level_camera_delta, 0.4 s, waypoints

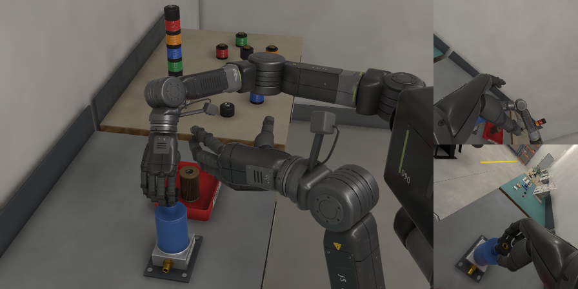R -110 732 878, 0 100 0, -7 0 -100, 40, tips 15 19 124, 21 74 125, 4 74 125, -12 68 121, -28 70 109. L 21 433 676, -17 6 98, 98 -8 17, 96, tips 15 12 123, 21 -106 124, 4 -106 125, -13 -107 122, -28 -104 102. Camera 1775, -1 57 82, 100 1 0

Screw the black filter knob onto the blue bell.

R500502500500500500486t500511499i500493499m500496499r500501500l500500500 L500500500500500500500
